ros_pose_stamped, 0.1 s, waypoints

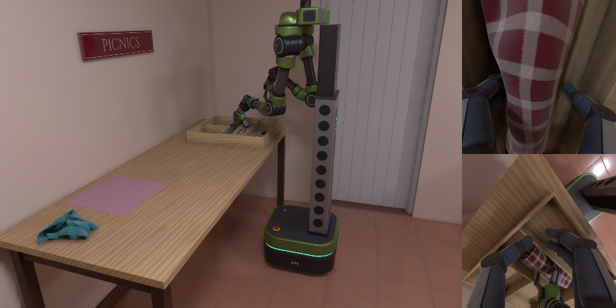R 326 -327 203, 0 0 -100, -79 61 0, 19, tips 0 -19 146, 12 17 147, -12 18 147. L 483 -107 28, 1 0 -100, 100 0 1, 77, tips 0 48 146, 12 -47 146, -12 -47 147. Base. Camera -312 2136 726, 34 -88 -34, -94 -35 -3
right_pose: {position: {x: 0.3259, y: -0.3266, z: 0.2030}, orientation: {x: 0.442, y: -0.897, z: -0.001, w: 0.001}}
right_gripper: {position: 0.0191}
right_thumb: {thumb_x: 0.0000, thumb_y: -0.0187, thumb_z: 0.1460}
right_index: {index_x: 0.0115, index_y: 0.0174, index_z: 0.1466}
right_middle: {middle_x: -0.0115, middle_y: 0.0175, middle_z: 0.1467}
left_pose: {position: {x: 0.4827, y: -0.1073, z: 0.0283}, orientation: {x: 0.708, y: 0.706, z: 0.001, w: 0.003}}
left_gripper: {position: 0.0774}
left_thumb: {thumb_x: 0.0000, thumb_y: 0.0478, thumb_z: 0.1456}
left_index: {index_x: 0.0115, index_y: -0.0467, index_z: 0.1465}
left_middle: {middle_x: -0.0115, middle_y: -0.0467, middle_z: 0.1469}
base: {forward: 0.0000, left: 0.0000, turn_left: 0.000}

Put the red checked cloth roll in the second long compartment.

right_pose: {position: {x: 0.3259, y: -0.3270, z: 0.2030}, orientation: {x: 0.444, y: -0.896, z: 0.000, w: 0.001}}
right_gripper: {position: 0.0202}
right_thumb: {thumb_x: 0.0000, thumb_y: -0.0186, thumb_z: 0.1460}
right_middle: {middle_x: -0.0115, middle_y: 0.0176, middle_z: 0.1467}
left_pose: {position: {x: 0.4825, y: -0.1062, z: 0.0382}, orientation: {x: 0.705, y: 0.709, z: 0.002, w: 0.000}}
left_gripper: {position: 0.0773}
left_thumb: {thumb_x: 0.0000, thumb_y: 0.0477, thumb_z: 0.1455}
left_index: {index_x: 0.0115, index_y: -0.0462, index_z: 0.1465}
left_middle: {middle_x: -0.0115, middle_y: -0.0476, middle_z: 0.1469}
base: {forward: 0.0000, left: -0.0005, turn_left: 0.000}
